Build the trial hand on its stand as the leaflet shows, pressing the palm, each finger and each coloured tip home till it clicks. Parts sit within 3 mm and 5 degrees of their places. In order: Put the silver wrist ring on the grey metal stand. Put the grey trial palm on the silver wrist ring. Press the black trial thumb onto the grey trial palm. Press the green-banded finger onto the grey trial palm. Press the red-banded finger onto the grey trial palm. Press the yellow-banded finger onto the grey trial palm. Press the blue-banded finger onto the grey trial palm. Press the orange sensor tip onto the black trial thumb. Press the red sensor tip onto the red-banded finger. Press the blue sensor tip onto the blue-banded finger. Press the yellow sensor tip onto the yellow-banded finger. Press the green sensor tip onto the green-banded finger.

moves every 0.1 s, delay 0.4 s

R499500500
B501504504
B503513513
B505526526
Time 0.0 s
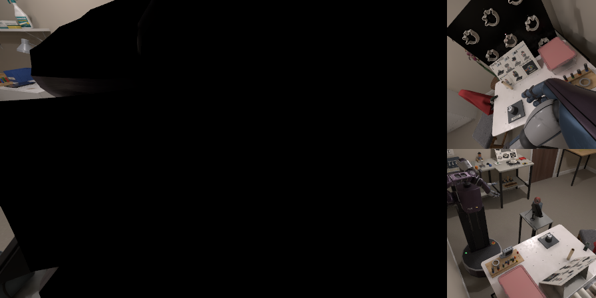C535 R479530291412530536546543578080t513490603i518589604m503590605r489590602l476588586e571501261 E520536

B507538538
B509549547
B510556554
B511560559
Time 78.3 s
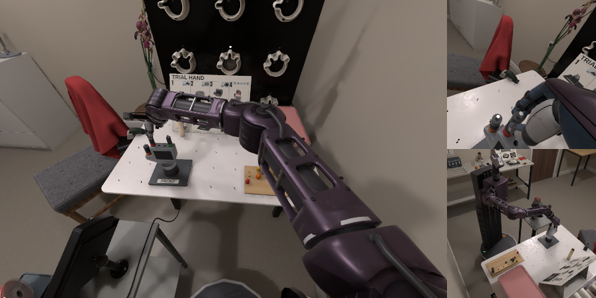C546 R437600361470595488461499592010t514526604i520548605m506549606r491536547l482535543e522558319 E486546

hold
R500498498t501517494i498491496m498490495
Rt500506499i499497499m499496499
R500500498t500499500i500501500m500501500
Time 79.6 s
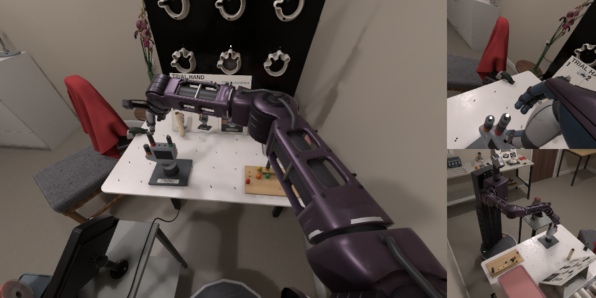C546 R444591360470595488464500593034t513516604i520563605m506563605r492535550l482534545e527552319 E486546

R554512497499507500500
R555514497499507500500r500501501l500500501
R555514497499507500500
R554514497500507500500l500501501e544506482
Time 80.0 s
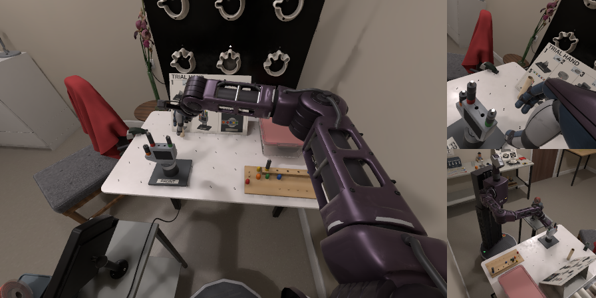C546 R470593360469595492474500597034t513516604i520563605m506563605r492533554l482532549e555553320 E486546

R553516497500507500500e542504479
R553517497500507500500
R553517497500507500500
R553518498500507499500
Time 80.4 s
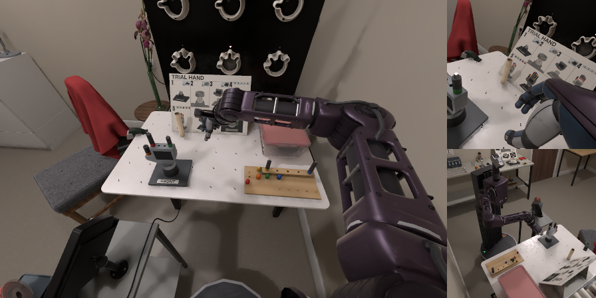C546 R492599359467594495484500599034t513516604i520563605m505563605r492534555l482532550e574556313 E486546

R552519497499507499500
R552520497500507500500
R551520498500507500500
R551522498500507500500
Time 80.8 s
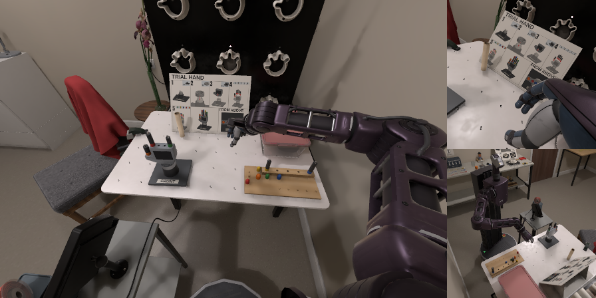C546 R512605359466594498493500600034t513516604i520563605m505563605r492534555l482533550e587558306 E486546

R550524498500507500500
R546526498500506500500
R536527499500505500500
R525525500500504500500
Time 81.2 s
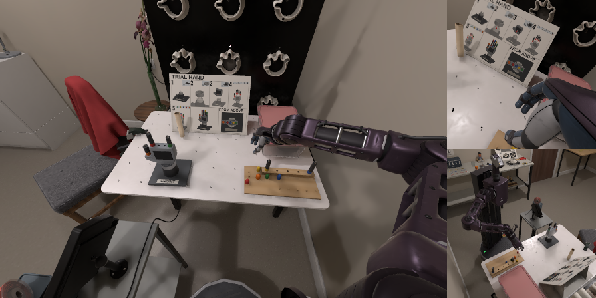C546 R537615359466594502505500600034t513516604i520563605m505563605r492534555l482533550e602561292 E486546

R512516500
hold
R499500499
hold
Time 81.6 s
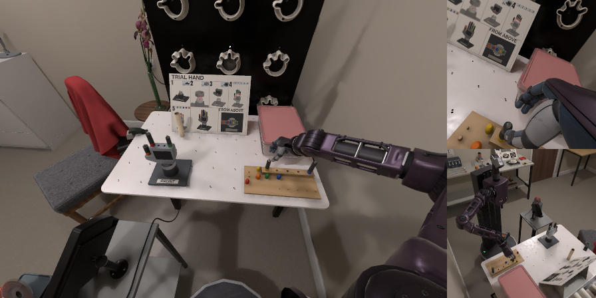C546 R553626359466594504512500599034t513516604i520563605m505563605r492534555l482533550e606563285 E486546

hold
hold
hold
R498500500
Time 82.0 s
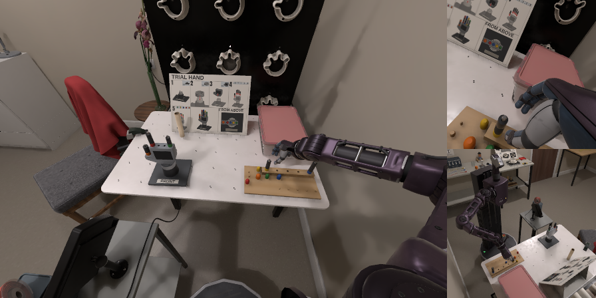C546 R554627359466594504512500599034t513516604i520563605m505563605r492534555l482533550e606564285 E486546

hold
R499499500
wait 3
R493511501t499504500i500495500m500495500e495500508
R488521502e490506514
R487521502t500504500i500495500
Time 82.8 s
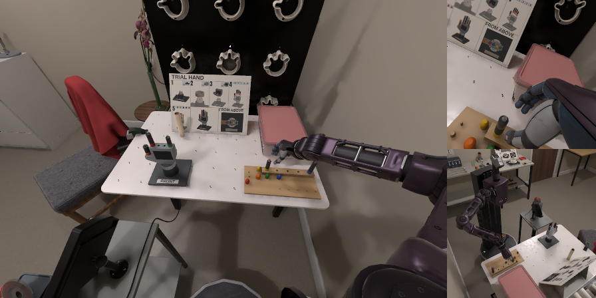C546 R554627359466594504512500599034t513516604i520563605m505563605r492534555l482533550e606564285 E486546

R491514501t500504500i500495500m500495500
R495507500i500495500m500495500
Rt500503500i500495500
Rt500504500i500495500m500495500
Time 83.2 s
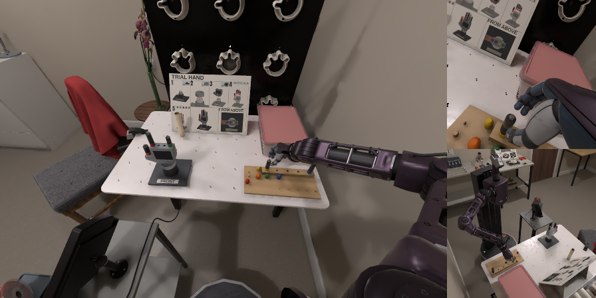C546 R550633360466594504512500599026t512520604i520558605m505558605r492534555l482533550e604565288 E486546

Ri500495500m500495500
Rt500504500i500495500m500495500
Rt500499500i500495500m499500500
Rt500501500i500497500m500499500
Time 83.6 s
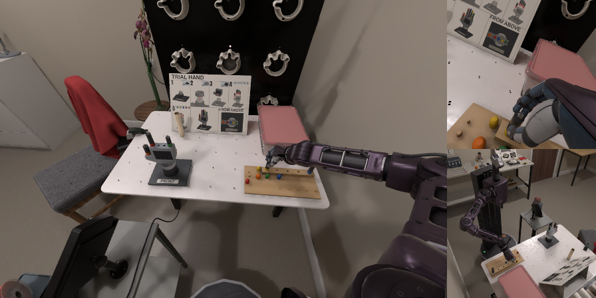C546 R549635360466594504512500599018t513523604i520553605m505554605r492534555l482533550e603566290 E486546

Rt500506499i499498499m500497499
Rt501512497i499497498m500495498r500500498l500500498
Rt501510497l501500498
Rt501510497i499495498m500495498r500500497
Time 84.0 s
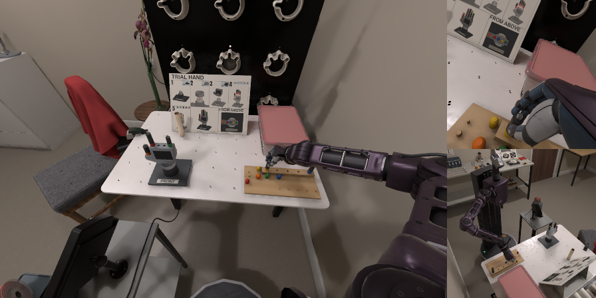C546 R549635360466594504513500599013t513523605i521548606m505551605r492534555l482533550e603566290 E486546

R499491499t501510497i499494498m500494497l501500498
R499477499t501511497r500500498
R493464499500499500500m499493497r500500498l500500498
R483457499500498500500t501512497r500500498l500500498
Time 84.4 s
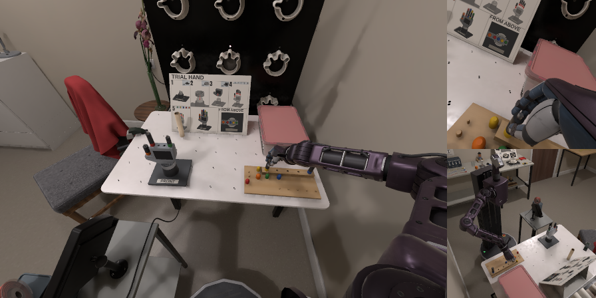C546 R549635360466594504513500599011t513526604i520549605m505550605r492534554l482533548e603566290 E486546

R471456500500496500500r500500498
R462461500500494500500t501513496i498494498r500500498l500501498
R456465500500494500500r500500498
R452468500500494500500t501514496i498493498m500493497r500501498e482490523
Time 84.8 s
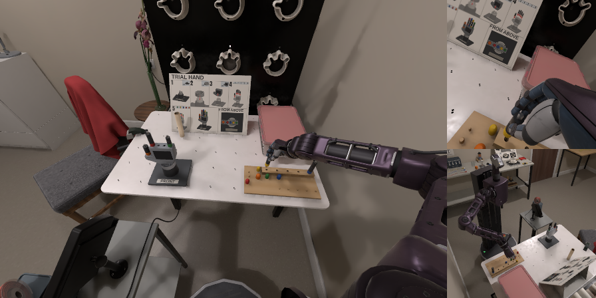C546 R546622360466594504511500599010t513526604i521548605m505549605r492534551l482533546e604562289 E486546

R451470500500493500500t501515495i498492497m500492497l500501499
R450471500500493500500
R450473500500494500500r500501499l500501499
R450474500500494500500
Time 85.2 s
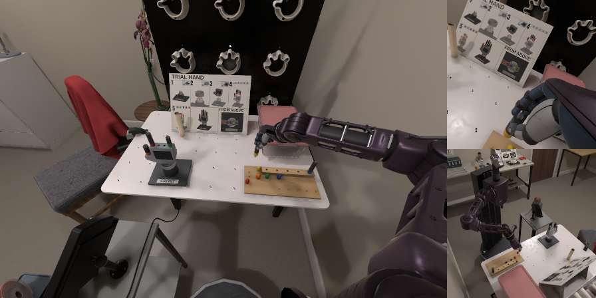C546 R532609360466594502504500600010t513526604i520548605m505550605r492534549l482534544e600560293 E486546

R449474500500493500500
R448475499500493500500e464486522
R448476499500494500500e462484520
R448477499501494500500
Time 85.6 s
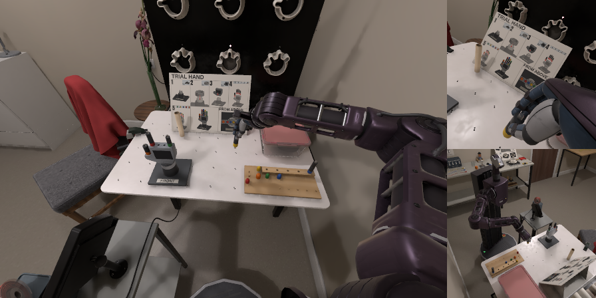C546 R509596360466594498494500600010t513526604i520548605m505549605r492535547l482535543e586554307 E486546

R448477500501494501500
R447479500500494501500
R446479499500493500500
R447481499501493500500e454488507
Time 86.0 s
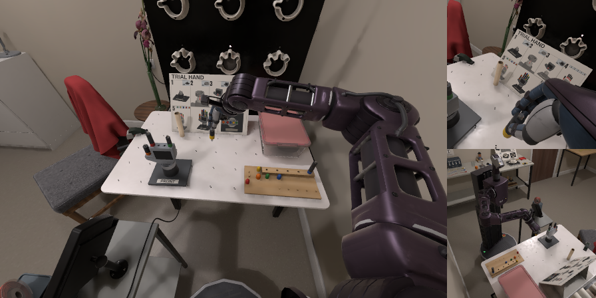C546 R487586360467594495484500599010t513526604i520548605m505549605r492535547l482535543e570549315 E486546

R446485499501494500500e452490504
R446489499501495500500e450494501
R455506499501496501500e460503500
R475530499
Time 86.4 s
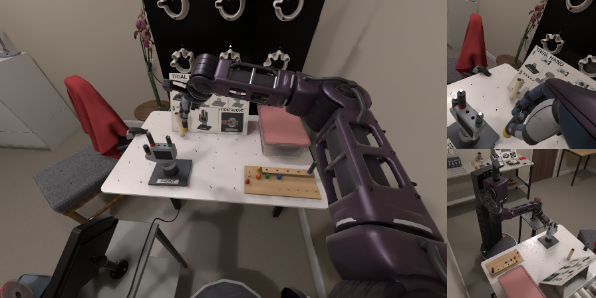C546 R465578359467594491475500597010t513526604i520548605m505549605r492535547l482535543e550545319 E486546

R492544499
R499544499500500500500
R500530499
R500514499
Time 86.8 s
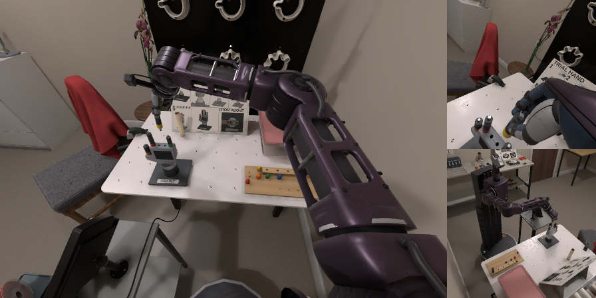C546 R449578359468594489469500595010t513526604i520548605m505549605r492535547l482535543e536544320 E486546

hold
hold
hold
hold
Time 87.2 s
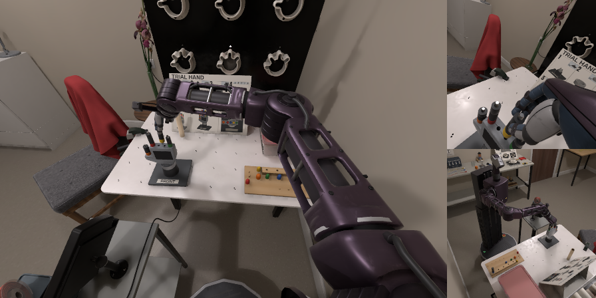C546 R448594359468594489469500595010t513526604i520548605m505549605r492535547l482535543e534554320 E486546

R499499499501500498500
R498499499502500496500
R498500499502500496500
R499501499
R500503499
R500504498
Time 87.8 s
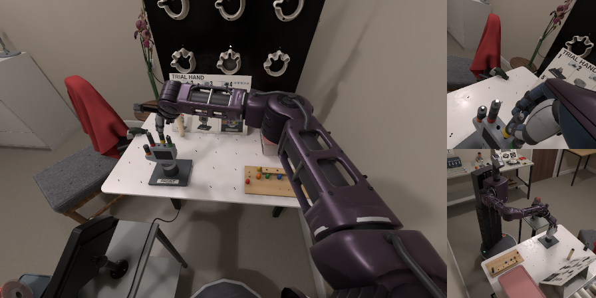C546 R448594359468594490469500595010t513526604i520548605m505549605r492535547l482535543e534553320 E486546

R500505499
R499505499i499493498r499501499
hold
hold
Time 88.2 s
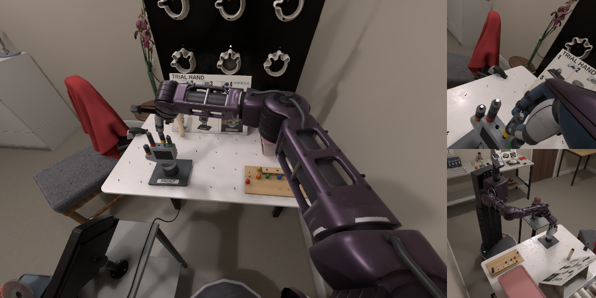C546 R448595360472596491469499595010t513526604i520548605m505549605r492535547l482535543e533553320 E486546

hold
hold
hold
R500499498
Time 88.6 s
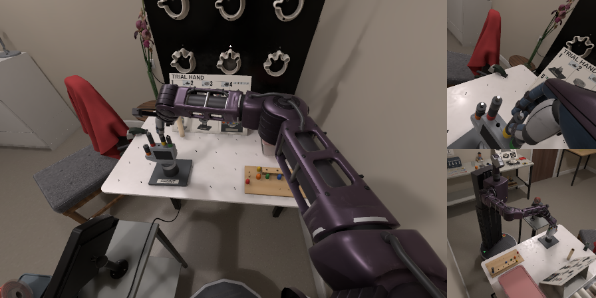C546 R448597360472596491469499595010t513526604i520548606m505550606r491536547l482535543e533554320 E486546

hold
hold
hold
R500503498t502521492i498490496m499488494
R500507498t502523491i497489495m499487493
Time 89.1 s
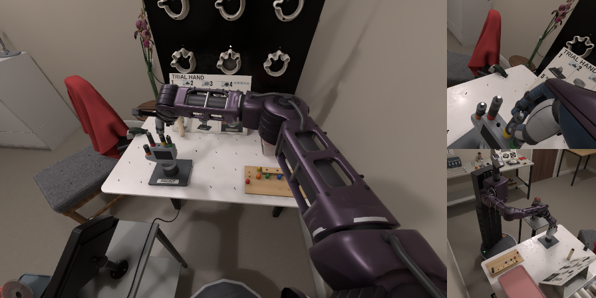C546 R448597359472596491469499595010t513526604i520548606m505550606r491536547l482535543e533554320 E486546

R499509499i497488495
R499509499t503523491
R500509498
R500510499
R500510499m500487494
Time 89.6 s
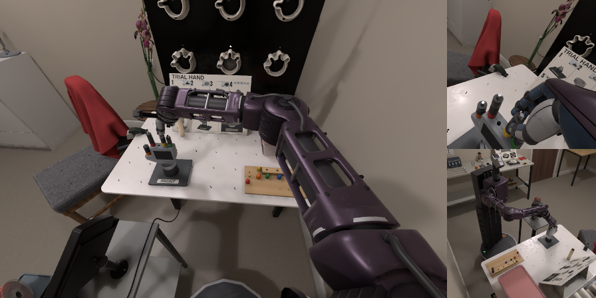C546 R448598359472596491469499595009t512526604i520547605m504549605r491536547l482535543e533555320 E486546

hold
R500505499
R500501499
R500499499
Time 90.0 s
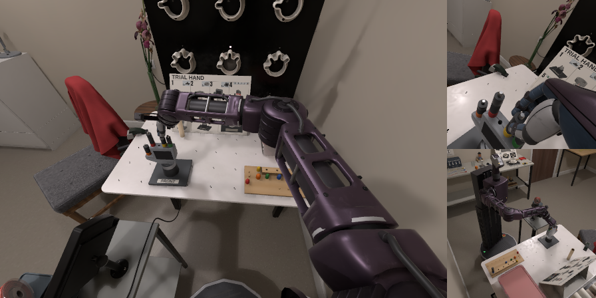C546 R447600360471595492469498595009t513527604i520547605m504549605r491536547l482535543e533556321 E486546

R500496499
hold
hold
hold
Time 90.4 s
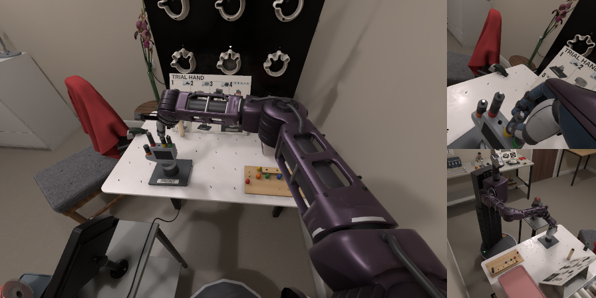C546 R448599360471595492469499595009t513527604i520548605m505549605r491536547l482535543e533556320 E486546

Rt501512496i499494498m500493497e501496499
R500498498t500499500i500499500m500499500
R500499498t500498500i500502500m500502500
R500497498t500496500i500504500m500504500
R501486498t500490500i501512499m500511499r500500501l500500501
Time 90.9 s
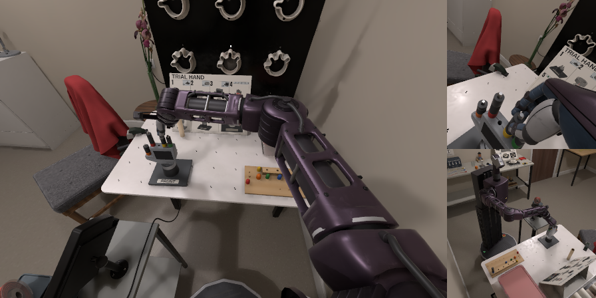C546 R448599359472596491469499595009t513527604i520548605m505549606r491536547l482535543e533556320 E486546

R505473499t500490500i500515499m500514499r500498505l501497503
R521471498500502500500t500494500i499511499m500509499r500499504l500499503
R539477497500503500500i499504500m501503500r500499506l501499505e539486500
R551486496499504501500l500500504e549490498
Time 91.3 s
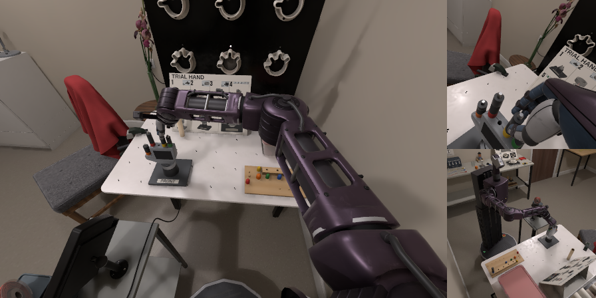C546 R448598359472596491469499595016t513523604i520551606m505553606r491536547l482535543e533554320 E486546

R555494496499505501500r500499504e551495495
R556501496499506500500i500499500l500499502
R556504496500505500500
R556507496500505500500
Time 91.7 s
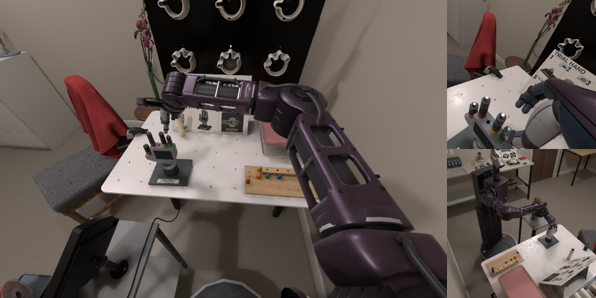C546 R459587359471595493472499596035t513516604i520563605m505563605r491535552l482534547e547548320 E486546

R555508496499505500500
R555509496499506500500e544503479
R554509496499506500500
R555510496500505500500
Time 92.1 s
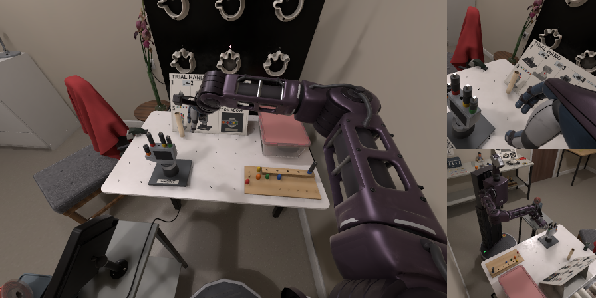C546 R479587358469595494479499598034t513516604i520563605m506563605r491534555l482533550e563549317 E486546

R554511496500505500500
R554511496499506500500
R553512497499506500500
R554513497500505500500
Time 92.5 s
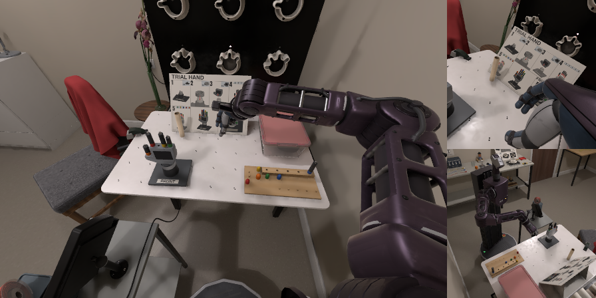C546 R506591358468595497488499599034t513516604i520562605m506563605r491534555l482532550e587552306 E486546

R554514496500505500500
R553514496500506500500
R553514497500506500500
R552515498500505500500
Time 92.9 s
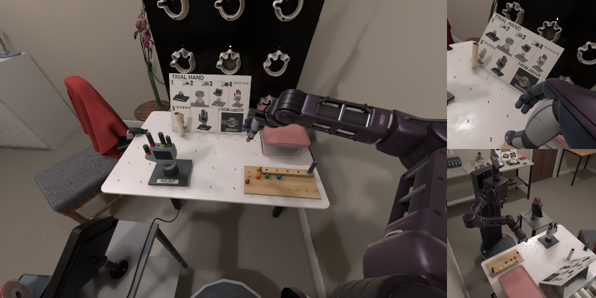C546 R528597357467595499496499600034t513516604i520562605m506563605r491534555l482532550e601556293 E486546

R552516497500505500500
R552517497499506500500
R553518497500506500500
R552519498500506500500
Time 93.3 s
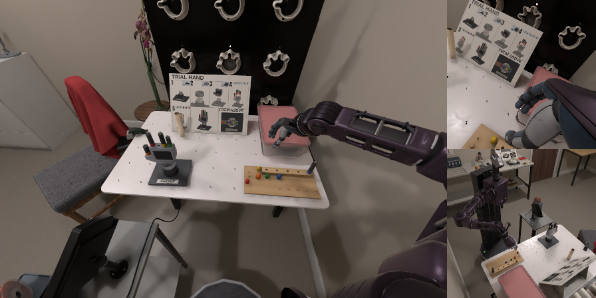C546 R551603356467594502504499600034t513516604i520562605m506563605r491534555l482532550e610557279 E486546

R551520498500506500500
R549522498500506500500
R547525498500505500500
R536526499500504500500
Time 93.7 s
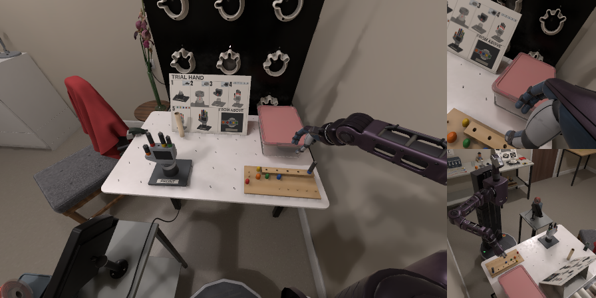C546 R570609356467594504511500599034t513516604i520562605m506563605r491534555l482532550e613557272 E486546

R523525500
R511516500
R503506500
hold
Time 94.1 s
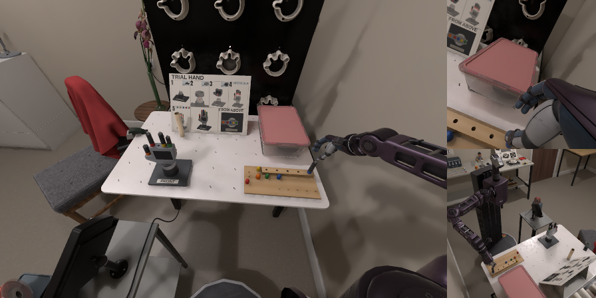C546 R592619355466594506518500598034t513516604i520562605m506563605r491534555l482532550e615557267 E486546

hold
hold
hold
hold
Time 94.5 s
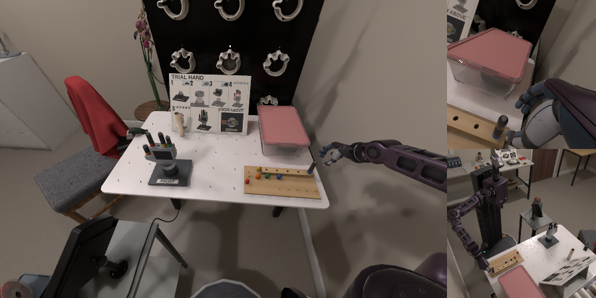C546 R598626356466594507520500598034t513516604i520562605m506563605r491534555l482532550e614559268 E486546

R497499501
hold
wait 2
R493510501500501500500t500505500i500495500m500495500
R488520502
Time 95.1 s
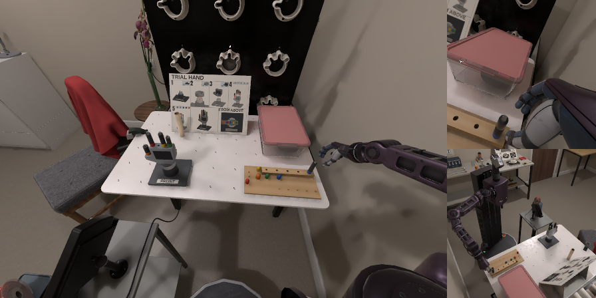C546 R598626356467594507520500598034t513516604i520562605m506563605r491534555l482532550e614559269 E486546

R488520502i500495500m500495500
R492514501t500504500i500495500m500495500
R495507500t500504500i500495500m500495500
Ri500495500m500495500
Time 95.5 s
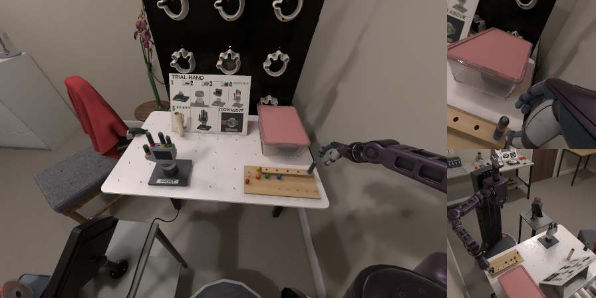C546 R596628357466594507521500598030t513518604i520560605m506560605r491534555l482532550e614560271 E486546

Rt500504500i500495500m500495500
Rt500504500i500495500m500495500
Rt500504500i500495500m500494500
Rt500501500i500498500m500499500
